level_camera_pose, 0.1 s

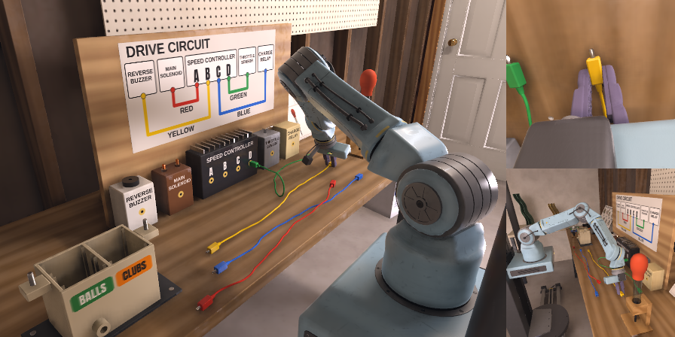R 259 508 1195, 26 91 33, 79 0 -62, 13. Camera 523, 0 41 91, 100 0 0
R565627549526591533579500438013

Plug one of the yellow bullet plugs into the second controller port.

R565623549526591533579500439000
